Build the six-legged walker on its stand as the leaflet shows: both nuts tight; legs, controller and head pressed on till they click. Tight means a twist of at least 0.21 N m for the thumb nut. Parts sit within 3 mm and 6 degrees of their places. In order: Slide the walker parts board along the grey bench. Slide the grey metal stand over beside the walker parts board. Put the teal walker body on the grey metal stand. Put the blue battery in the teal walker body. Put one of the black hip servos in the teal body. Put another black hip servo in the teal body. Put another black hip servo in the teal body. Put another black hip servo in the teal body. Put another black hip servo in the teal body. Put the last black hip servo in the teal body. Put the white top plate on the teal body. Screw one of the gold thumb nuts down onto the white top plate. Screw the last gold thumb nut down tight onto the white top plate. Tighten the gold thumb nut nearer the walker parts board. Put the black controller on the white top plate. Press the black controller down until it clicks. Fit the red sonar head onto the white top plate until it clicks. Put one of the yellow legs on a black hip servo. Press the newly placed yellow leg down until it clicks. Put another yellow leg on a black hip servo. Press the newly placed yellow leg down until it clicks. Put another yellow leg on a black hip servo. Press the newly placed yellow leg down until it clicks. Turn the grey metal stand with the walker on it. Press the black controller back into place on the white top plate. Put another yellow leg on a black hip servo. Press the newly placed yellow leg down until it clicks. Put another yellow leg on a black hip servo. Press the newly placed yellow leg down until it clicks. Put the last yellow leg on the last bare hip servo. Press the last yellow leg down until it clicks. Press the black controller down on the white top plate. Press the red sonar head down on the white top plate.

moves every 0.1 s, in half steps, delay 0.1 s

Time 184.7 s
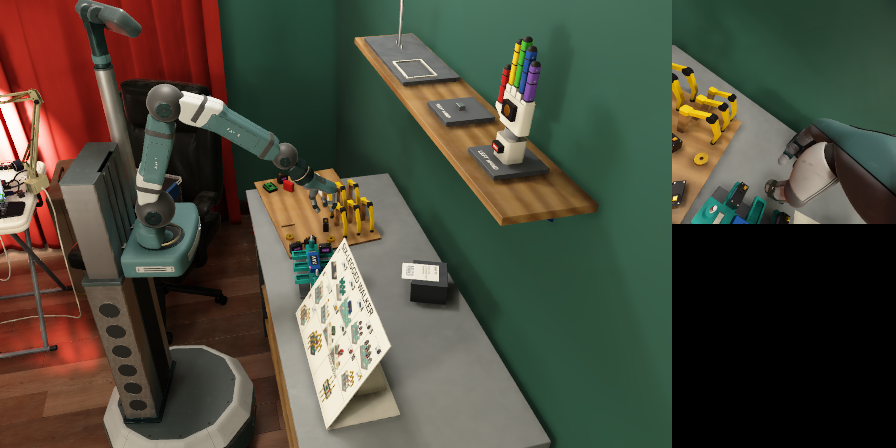C535 R495754633501600504600499507012t516528623i516565624m506543573e391660615

R478418530497488500500t499495501
R460444553495478496500
R445476573492470496500
R440494582492466496500
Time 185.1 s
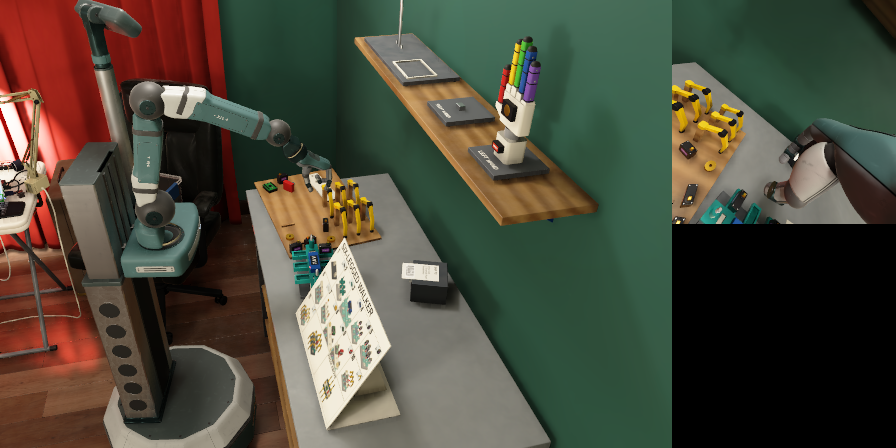C535 R489740640502600501598498519019t515523624i515571626m506543574e380658614

R439498585492464496500
R438500583492464496500
R438502583494464495500
R438502583494464495500
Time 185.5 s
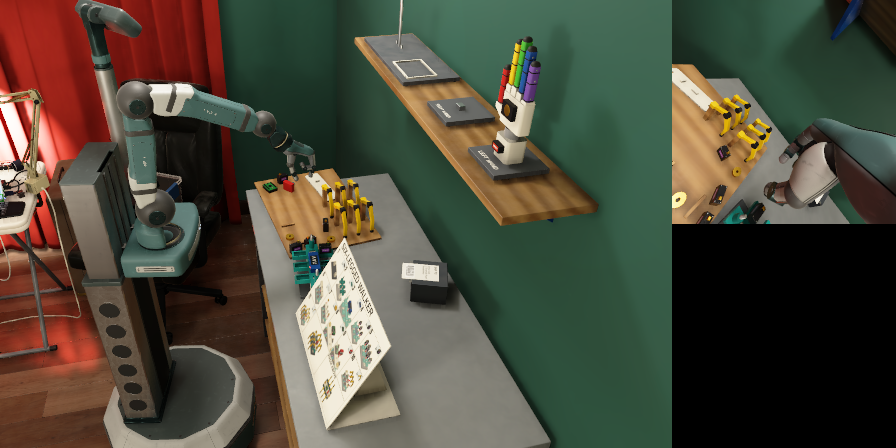C535 R477739657506600495590497544019t515523624i515571626m506543574e372658613

R438502583494464495500
R440504582494464495500
R440502582495464494500
R438502581495464494500
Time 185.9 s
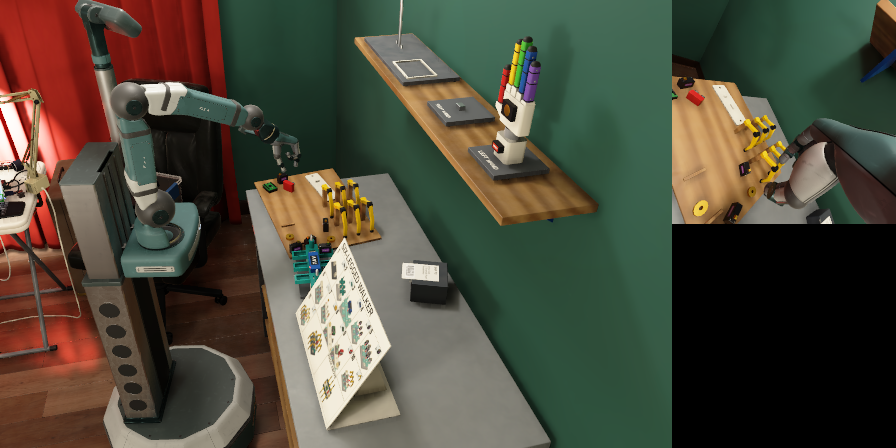C535 R465740673512599492575496566019t515523624i515571626m506543574e369658612

R437502579495464494500
R438502581495464494500
R437502582497462492500
R436502580497464492500
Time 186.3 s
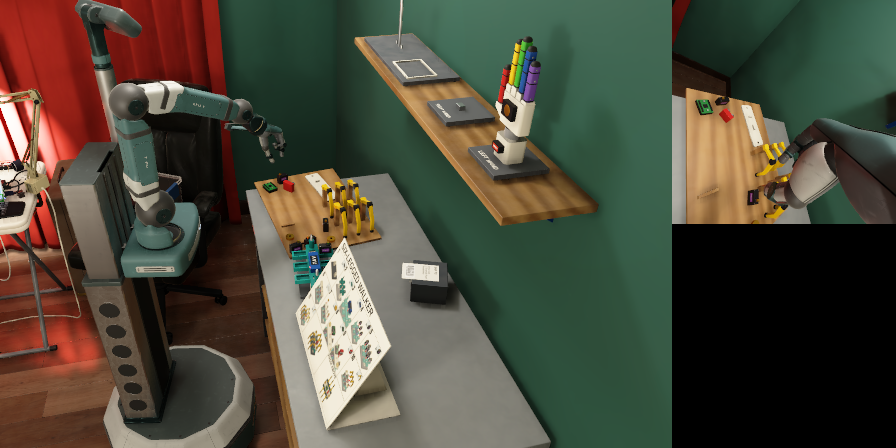C535 R453739688520598492555496584019t515523624i515571626m506543574e368658611

R434502581497464492500
R434502581497464492500
R434502581497464490500
R432502583497464490500
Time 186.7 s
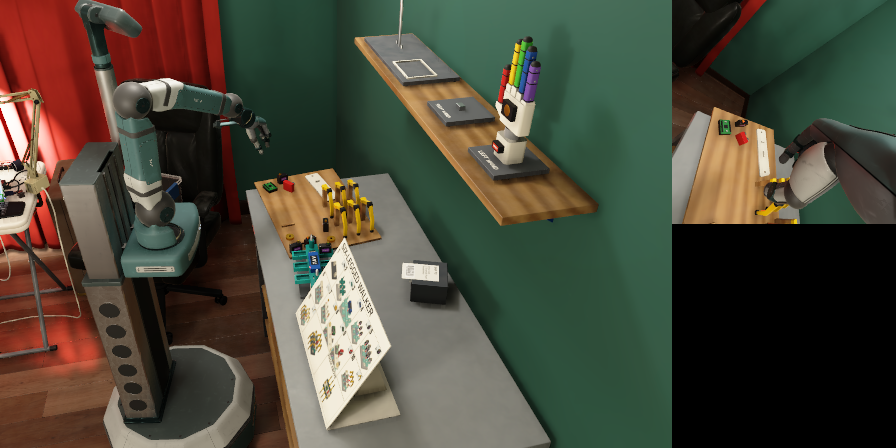C535 R441739704528596495530496595019t515523624i515571626m506543574e370658612

R431502584498464491500
R429504585498464491500
R428504586499464488500
R426502588499464488500
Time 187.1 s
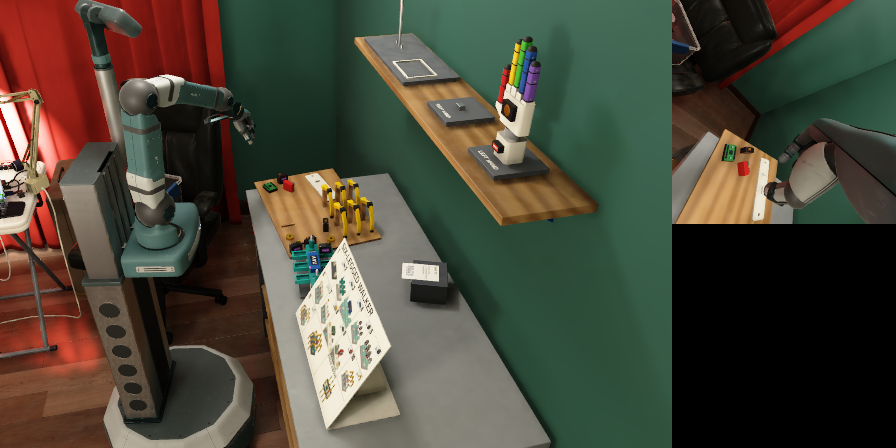C535 R427739721536593501504497600019t515523624i515571626m506543574e373658617

R426502590500466490500
R426502590501466489500
R426504588500466487500
R425502586500468487500
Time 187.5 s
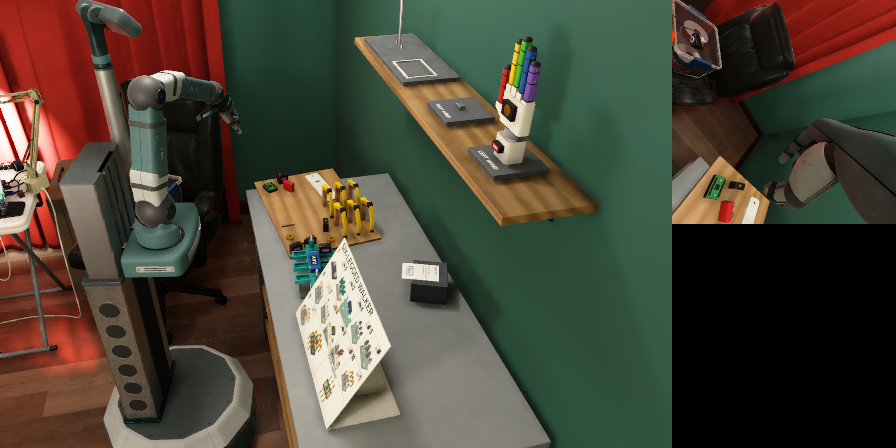C535 R414739740543590510479499598019t515523624i515571626m506543574e375659627

R426502588501470489500
R426504588501470489500
R426504588503470488500
R428502586503472488500
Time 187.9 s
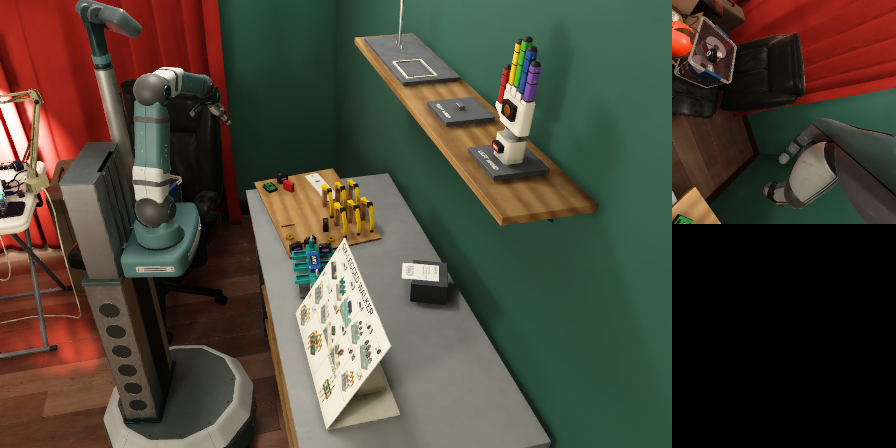C535 R399739758547586520457502590019t515523624i515571626m506543574e375662639

R427502585503474488500
R427504585503474488500
R429504585503474488500
R429504585506476488500
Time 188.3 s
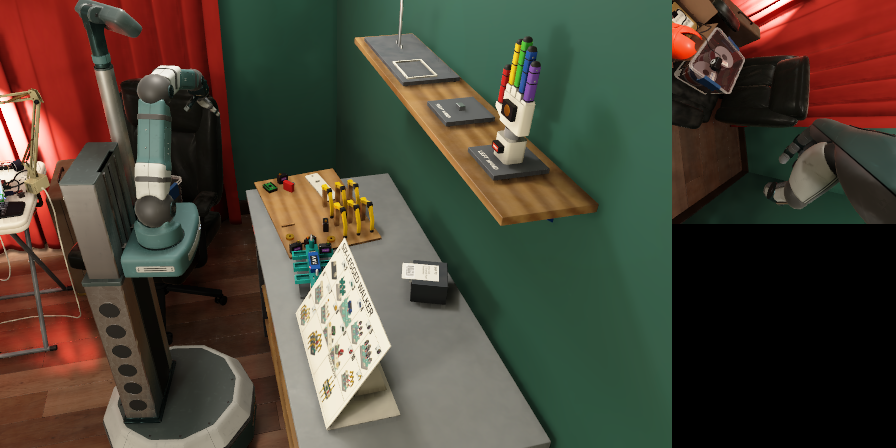C535 R385739777550581531441506581019t515523624i515571626m506543574e373668653

R429504585506476488500
R429504585505476486500
R432504583503478488500
R439504575504482489500
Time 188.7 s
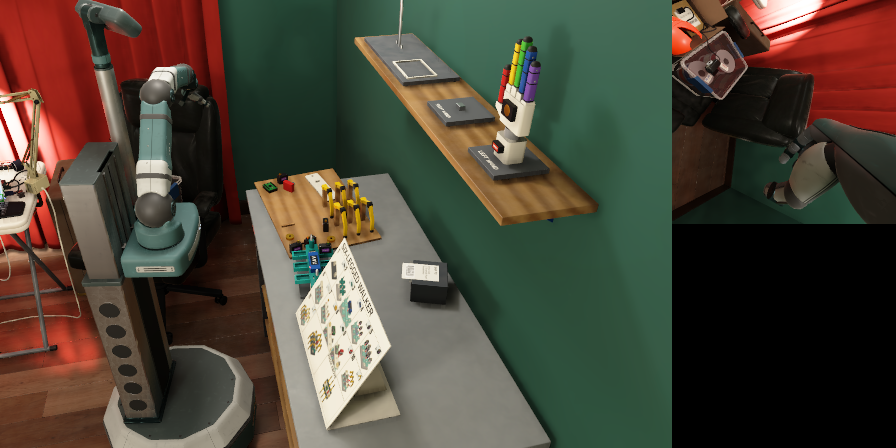C535 R371739795551575541429511569019t515523624i515571626m506543574e369677667

R448502560505484491500
R460502546505488494500
R470502533504492495500
R483502518
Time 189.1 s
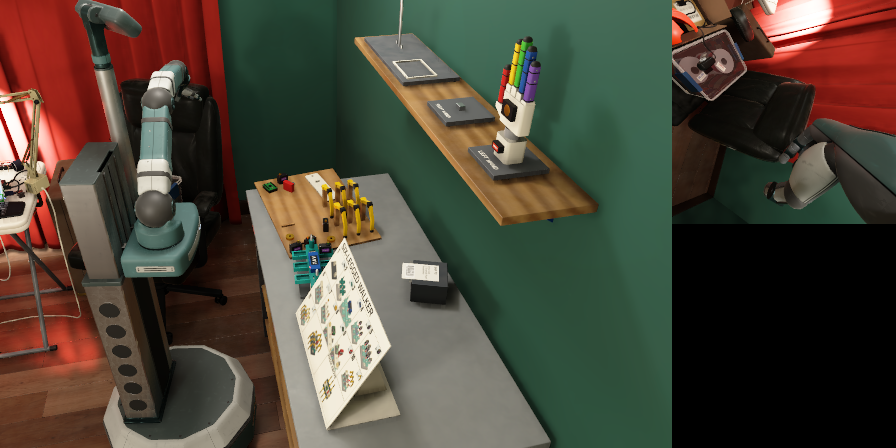C535 R361740807551572548423514562019t515523624i515571626m506543574e365689678

R494500505502498499500
hold
hold
hold
B500500498
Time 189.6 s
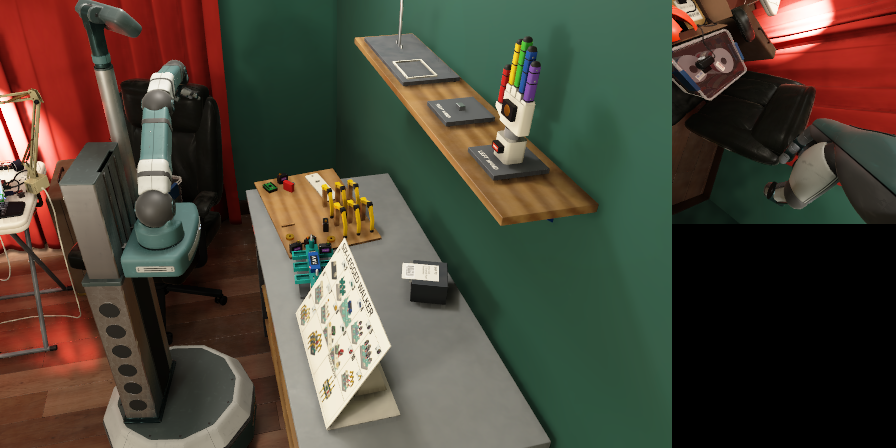C535 R360740809551571549422514561019t515523624i515571626m506543574e365691680

B500500493
B500500488
B500500483
B500500478
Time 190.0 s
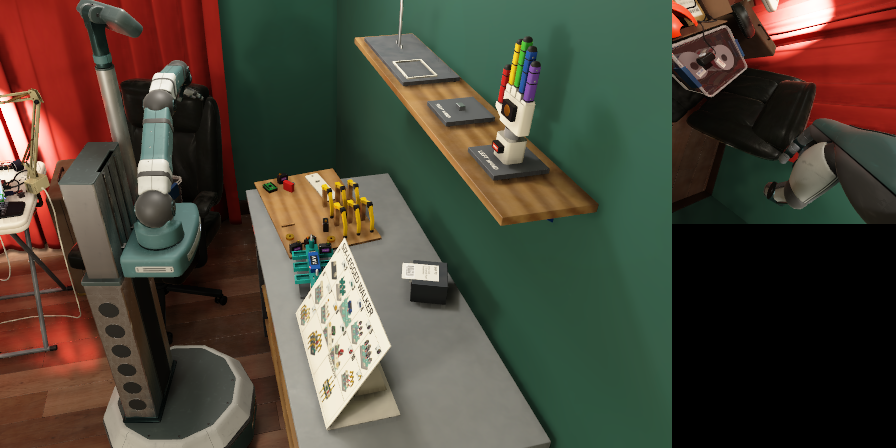C535 R364740809552571548423514563019t515523624i515571626m506543574e366691680

R503498500 B500500473
B500500469
R501500499 B500500465
B500500460
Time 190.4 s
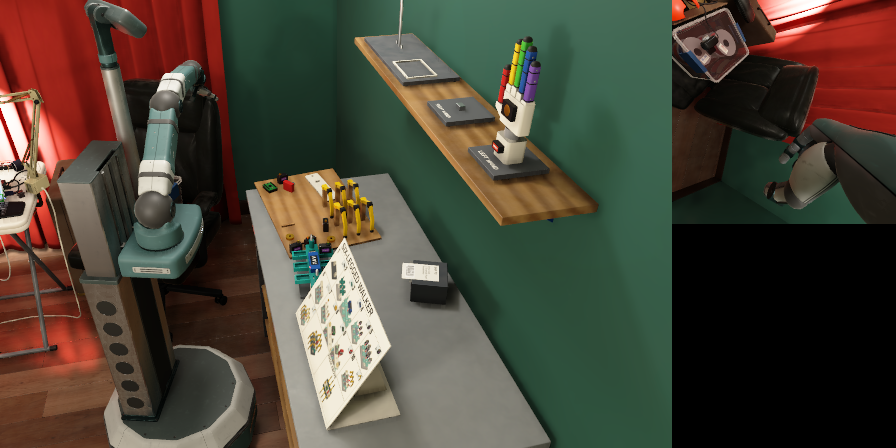C535 R381740807556571543429514569019t515523624i515571626m506543574e371691679

B500500455
B500500451
R501500499 B500500447
B500500444
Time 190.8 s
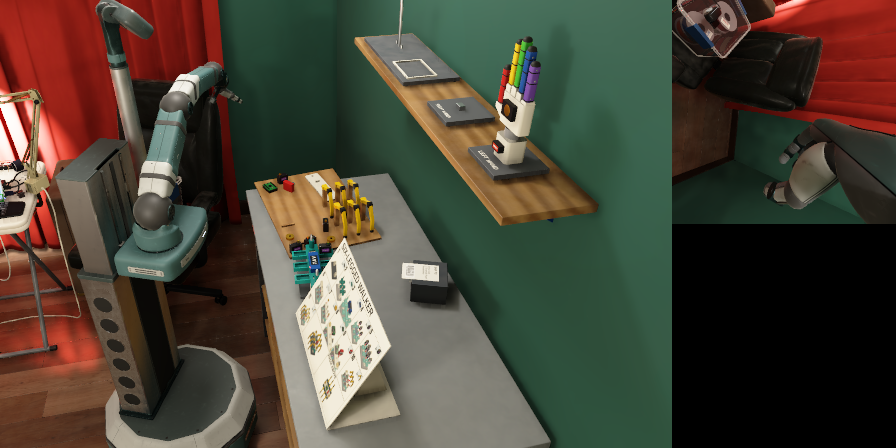C535 R408740802561571535439514578019t515523624i515571626m506543574e380691676

R503498500 B500500440
B500500436
B500500433
B500500430
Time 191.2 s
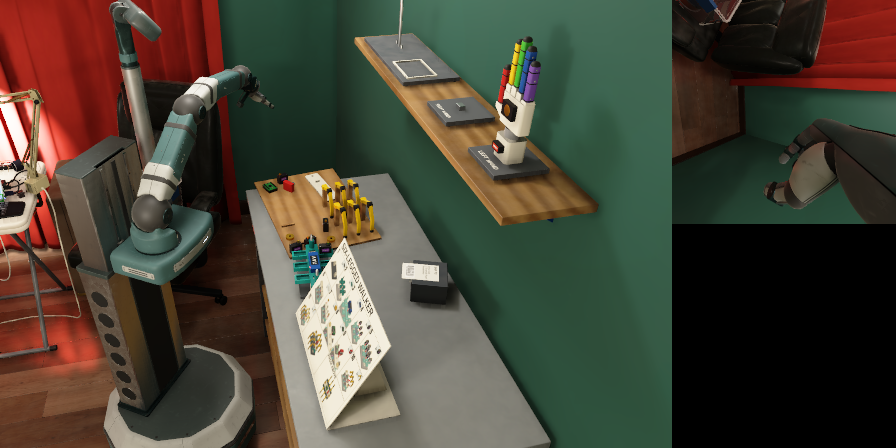C535 R442740789567571523454514588019t515523624i515571626m506543574e391691671

B500500427
R501500498 B500500424
B500500422
B500500420
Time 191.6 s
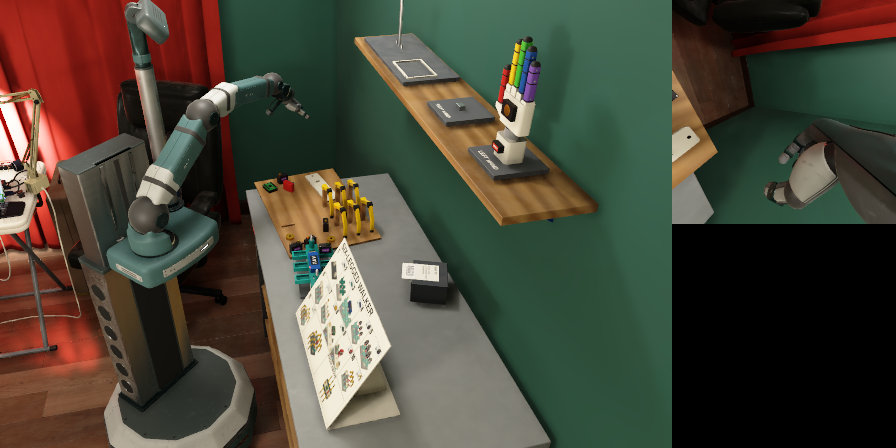C535 R479740766570571508475514596019t515523624i515571626m506543574e403691662

B500500418
B500500416
B500500415
B500500413
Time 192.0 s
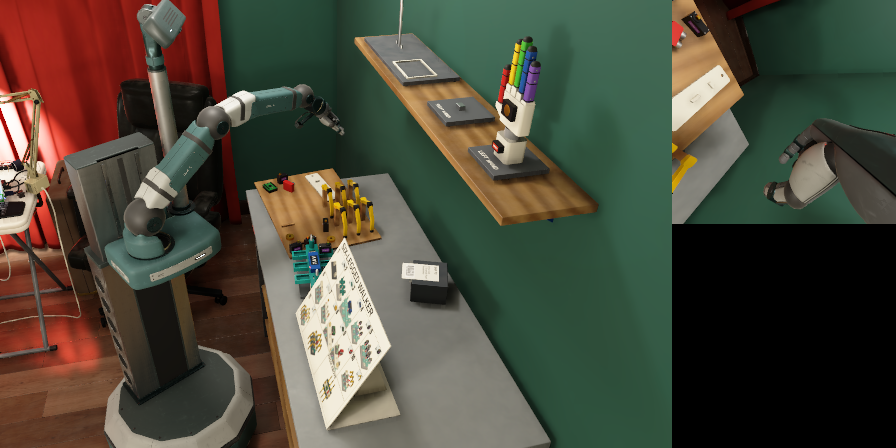C535 R513740731570571491499514599019t515523624i515571626m506543574e413691649

B500500412
B500500412
B500500412
B500500412
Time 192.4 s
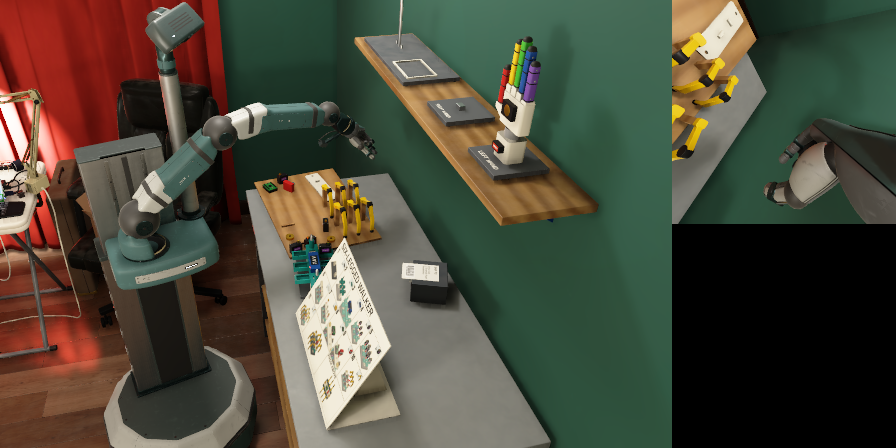C535 R538740686565571473525514596019t515523624i515571626m506543574e421691633

B500500412
B500500412
B500500413
B500500414
